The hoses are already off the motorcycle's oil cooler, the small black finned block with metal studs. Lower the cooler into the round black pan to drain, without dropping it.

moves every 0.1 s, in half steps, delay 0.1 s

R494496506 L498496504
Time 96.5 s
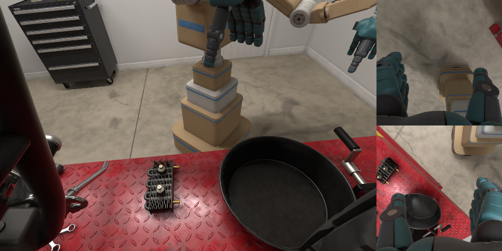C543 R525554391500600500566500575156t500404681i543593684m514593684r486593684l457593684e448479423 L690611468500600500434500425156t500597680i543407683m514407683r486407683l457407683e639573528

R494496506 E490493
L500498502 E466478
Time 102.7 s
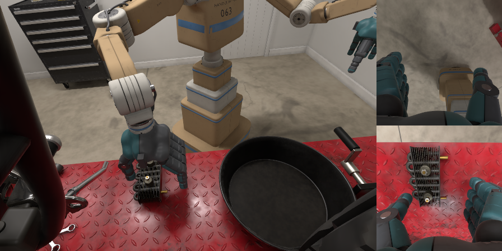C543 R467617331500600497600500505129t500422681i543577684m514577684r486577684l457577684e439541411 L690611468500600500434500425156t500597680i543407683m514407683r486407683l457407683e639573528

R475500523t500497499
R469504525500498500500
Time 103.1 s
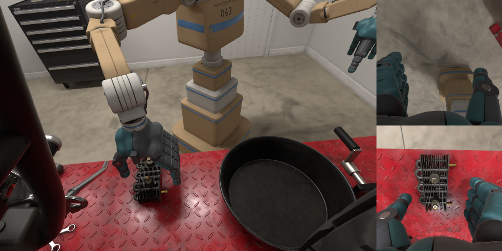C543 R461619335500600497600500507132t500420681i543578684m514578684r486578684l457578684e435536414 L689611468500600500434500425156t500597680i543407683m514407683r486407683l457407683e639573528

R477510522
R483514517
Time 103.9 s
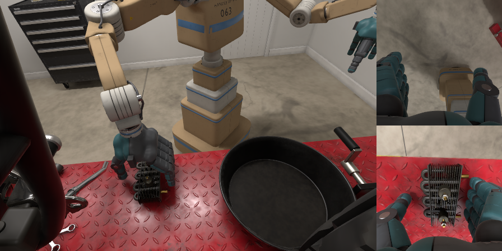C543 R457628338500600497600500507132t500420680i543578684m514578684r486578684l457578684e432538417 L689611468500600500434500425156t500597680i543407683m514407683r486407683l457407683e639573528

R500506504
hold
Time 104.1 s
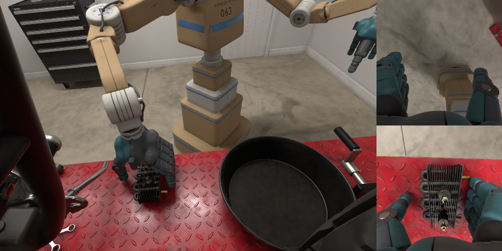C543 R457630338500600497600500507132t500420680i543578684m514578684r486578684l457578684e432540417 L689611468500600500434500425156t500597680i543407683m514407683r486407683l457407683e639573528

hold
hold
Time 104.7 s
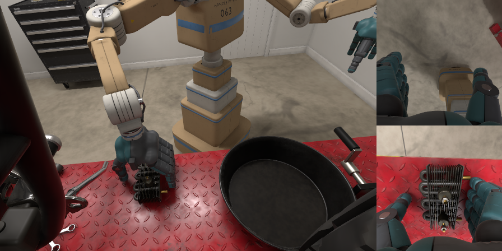C543 R457630338500600497600500507132t500420680i543578684m514578684r486578684l457578684e432540417 L690611468500600500434500425156t500597680i543407683m514407683r486407683l457407683e639573528

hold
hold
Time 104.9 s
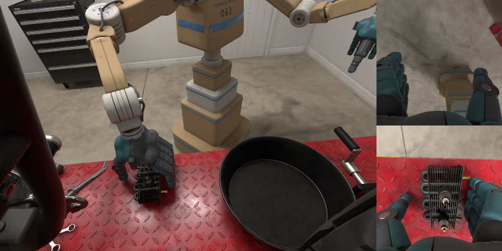C543 R457630339500600497600500507132t500420680i543578684m514578684r486578684l457578684e432539417 L690611468500600500434500425156t500597680i543407683m514407683r486407683l457407683e639573528

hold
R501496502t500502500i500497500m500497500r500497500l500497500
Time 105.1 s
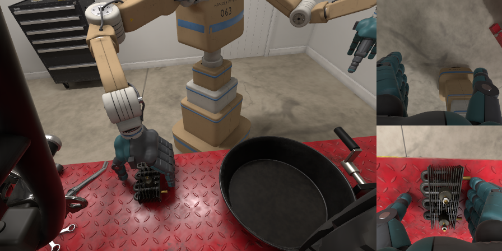C543 R457630339500600497600500507132t500420680i543578684m514578684r486578684l457578684e432539417 L690611468500600500434500425156t500597680i543407683m514407683r486407683l457407683e639573528

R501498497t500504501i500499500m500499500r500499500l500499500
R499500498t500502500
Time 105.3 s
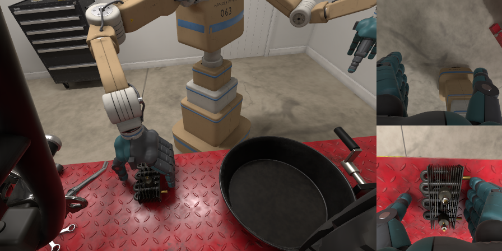C543 R457630338500600497600500507130t500421680i543577684m514577684r486577684l457577684e432540417 L690611468500600500434500425156t500597680i543407683m514407683r486407683l457407683e639573528

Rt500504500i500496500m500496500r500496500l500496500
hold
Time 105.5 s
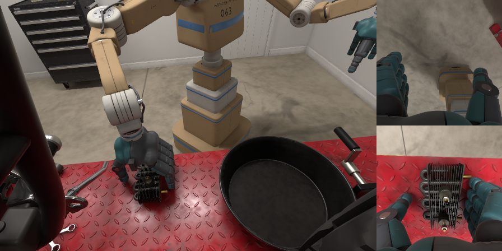C543 R457630338500600497600500507128t500422681i543576684m514576684r486576684l457576684e432541417 L690611468500600500434500425156t500597680i543407683m514407683r486407683l457407683e639573528

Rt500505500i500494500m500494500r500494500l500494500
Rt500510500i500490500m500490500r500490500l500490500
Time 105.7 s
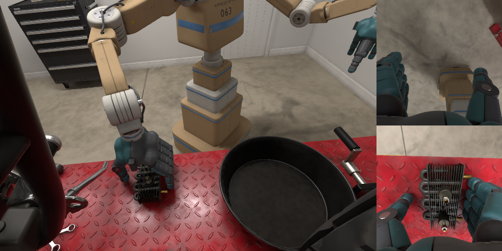C543 R457630338500600497600500507123t500424681i543573684m514573684r486573684l457573684e432541417 L689611468500600500434500425156t500597680i543407683m514407683r486407683l457407683e639573528

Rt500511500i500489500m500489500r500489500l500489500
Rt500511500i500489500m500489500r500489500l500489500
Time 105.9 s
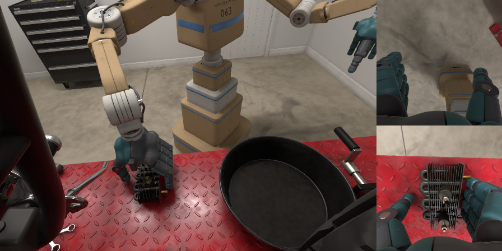C543 R457630338500600497600500507113t500429681i543568684m514568684r486568684l457568684e432541417 L689611468500600500434500425156t500597680i543407683m514407683r486407683l457407683e639573528

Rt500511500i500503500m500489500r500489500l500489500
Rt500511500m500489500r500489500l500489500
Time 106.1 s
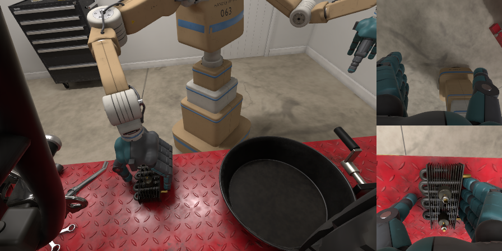C543 R457630338500600497600500507101t500435681i543561684m514561684r486561684l457561684e432541417 L690611468500600500434500425156t500597680i543407683m514407683r486407683l457407683e639573528

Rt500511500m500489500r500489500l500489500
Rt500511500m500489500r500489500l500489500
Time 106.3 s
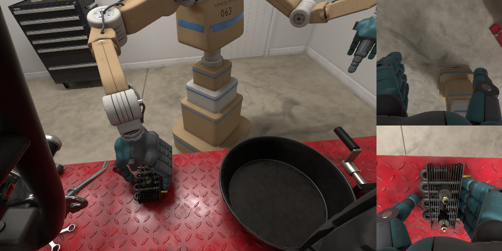C543 R457630338500600497600500507092t500440681i543558684m514558684r486558684l457558684e432541417 L689611468500600500434500425156t500597680i543407683m514407683r486407683l457407683e639573528

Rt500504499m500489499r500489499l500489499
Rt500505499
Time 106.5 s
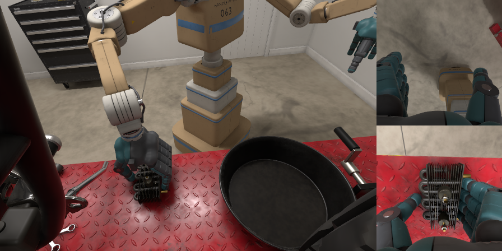C543 R457630338500600497600500507084t500446681i543556684m514555684r486555684l457555684e432541417 L689611468500600500434500425156t500597680i543407683m514407683r486407683l457407683e639573528

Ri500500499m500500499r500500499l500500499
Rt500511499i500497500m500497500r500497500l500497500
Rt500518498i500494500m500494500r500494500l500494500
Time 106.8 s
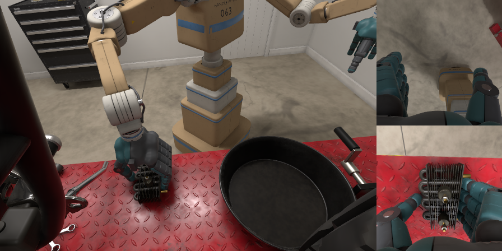C543 R457631338500600497600500507082t500447680i543555684m514555684r486555684l457555684e432541417 L689611468500600500434500425156t500597680i543407683m514407683r486407683l457407683e639573528

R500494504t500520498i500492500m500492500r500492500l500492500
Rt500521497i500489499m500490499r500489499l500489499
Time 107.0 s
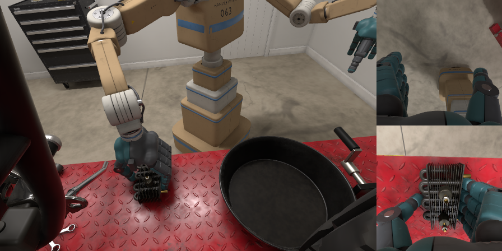C543 R457631338500600497600500507079t500450680i543554684m514554684r486554684l457554684e432541417 L689611468500600500434500425156t500597680i543407683m514407683r486407683l457407683e639573528

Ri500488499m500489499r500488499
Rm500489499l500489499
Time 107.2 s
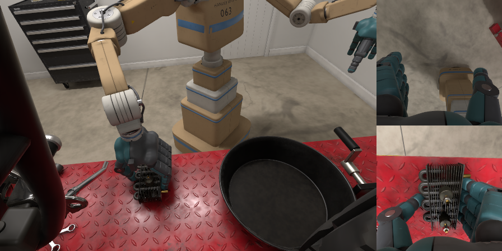C543 R457631338500600497600500507076t500452680i543553684m514553684r486554684l457553684e432541417 L689611468500600500434500425156t500597680i543407683m514407683r486407683l457407683e639573528

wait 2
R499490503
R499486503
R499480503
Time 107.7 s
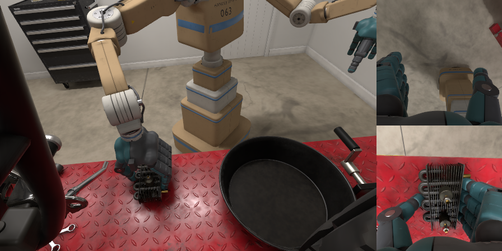C543 R457631338500600497600500507075t500452680i543553684m514553684r486553684l457553684e432541417 L690611468500600500434500425156t500597680i543407683m514407683r486407683l457407683e639573528

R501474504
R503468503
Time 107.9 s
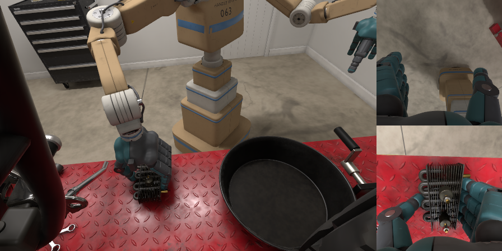C543 R457630338500600497600500507075t500452680i543553684m514553684r486553684l457553684e432540417 L689611468500600500434500425156t500597680i543407683m514407683r486407683l457407683e639573528

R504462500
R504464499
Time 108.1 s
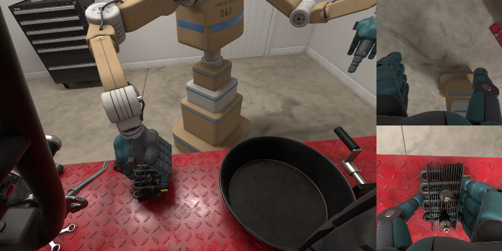C543 R457627337500600497600500507075t500452680i543553684m514553684r486553684l457553684e432538417 L689611468500600500434500425156t500597680i543407683m514407683r486407683l457407683e639573528

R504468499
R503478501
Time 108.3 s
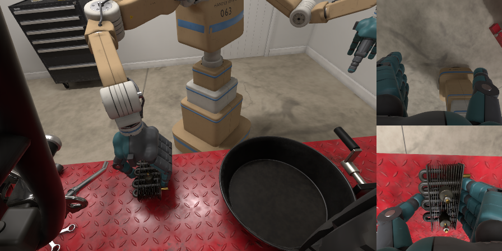C543 R458624337500600497600500507075t500452680i543553684m514553684r486553684l457553684e433536416 L690611468500600500434500425156t500597680i543407683m514407683r486407683l457407683e639573528

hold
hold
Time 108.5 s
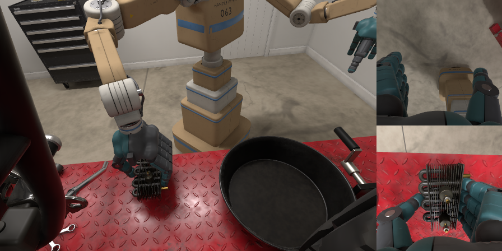C543 R458623336500600497600500507075t500452680i543553684m514553684r486553684l457553684e433535416 L690611468500600500434500425156t500597680i543407683m514407683r486407683l457407683e639573528

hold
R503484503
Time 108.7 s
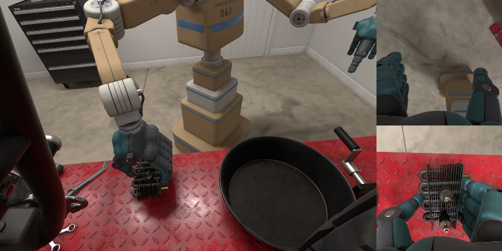C543 R458623336500600497600500507075t500452680i543553684m514553684r486553684l457553684e433535416 L689611468500600500434500425156t500597680i543407683m514407683r486407683l457407683e639573528

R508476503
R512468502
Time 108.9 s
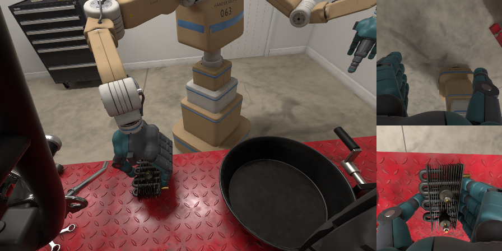C543 R459622336500600497600500507075t500452680i543553684m514553684r486553684l457553684e433535415 L689611468500600500434500425156t500597680i543407683m514407683r486407683l457407683e639573528

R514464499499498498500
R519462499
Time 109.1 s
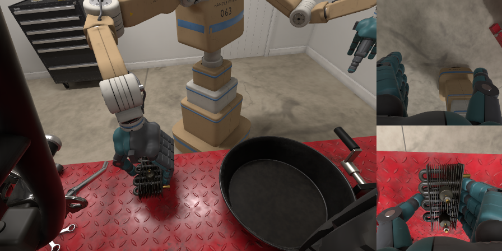C543 R461619336500600497600500507075t500452680i543553684m514553684r486553684l457553684e433533415 L689611468500600500434500425156t500597680i543407683m514407683r486407683l457407683e639573528

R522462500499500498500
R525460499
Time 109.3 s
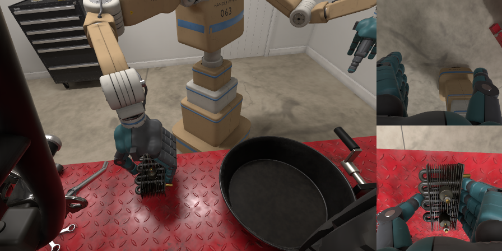C543 R463616335501600497600500508075t500452680i543553684m514553684r486553684l457553684e434532414 L690611468500600500434500425156t500597680i543407683m514407683r486407683l457407683e639573528

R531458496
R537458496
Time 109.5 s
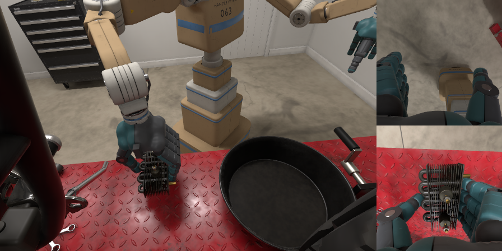C543 R466612334501600497600499508075t500452680i543553684m514553684r486553684l457553684e435531414 L690611468500600500434500425156t500597680i543407683m514407683r486407683l457407683e639573528

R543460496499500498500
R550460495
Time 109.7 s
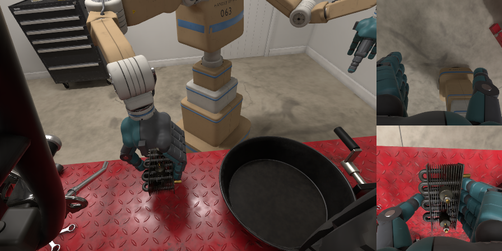C543 R471608333501600497600499508075t500452680i543553684m514553684r486553684l457553684e437532412 L690611468500600500434500425156t500597680i543407683m514407683r486407683l457407683e639573528

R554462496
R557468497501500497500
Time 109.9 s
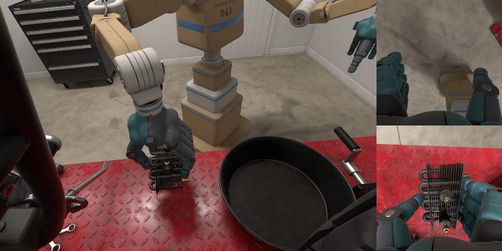C543 R477605332502600497600499508075t500452680i543553684m514553684r486553684l457553684e439534410 L690611468500600500434500425156t500597680i543407683m514407683r486407683l457407683e639573528

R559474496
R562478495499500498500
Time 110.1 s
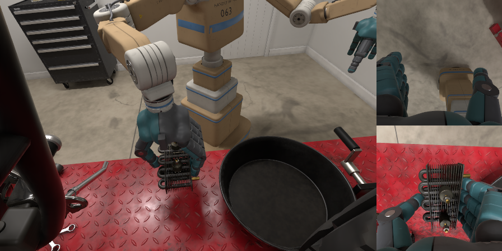C543 R483602331502600498600498508075t500452680i543553684m514553684r486553684l457553684e443537408 L690611468500600500434500425156t500597680i543407683m514407683r486407683l457407683e639573528

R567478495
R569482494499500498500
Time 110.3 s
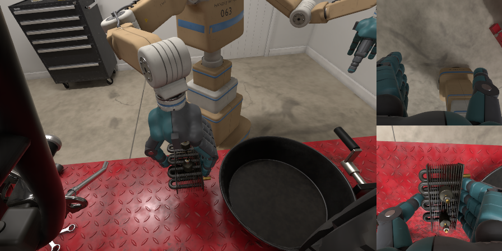C543 R490601330503600498600498507075t500452680i543553684m514553684r486553684l457553684e448542405 L690611468500600500434500425156t500597680i543407683m514407683r486407683l457407683e639573528

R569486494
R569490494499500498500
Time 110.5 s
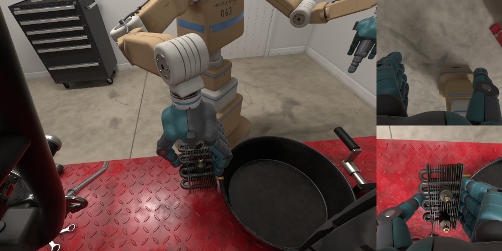C543 R498600328503600498600497507075t500452680i543553684m514553684r486553684l457553684e454546403 L690611468500600500434500425156t500597680i543407683m514407683r486407683l457407683e639573528

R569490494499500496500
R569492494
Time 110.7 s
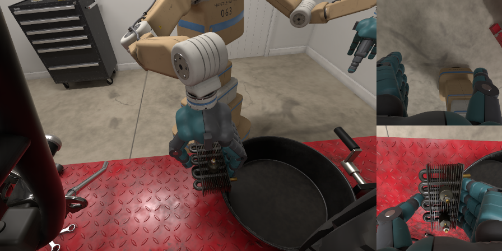C543 R506600327503600498600497507075t500452680i543553684m514553684r486553684l457553684e461550400 L690611468500600500434500425156t500597680i543407683m514407683r486407683l457407683e639573528

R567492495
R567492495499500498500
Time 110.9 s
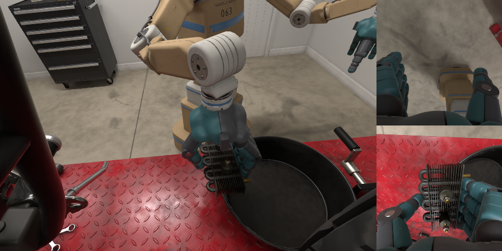C543 R513600326504600498600496507075t500452680i543553684m514553684r486553684l457553684e468552399 L690611468500600500434500425156t500597680i543407683m514407683r486407683l457407683e639573528

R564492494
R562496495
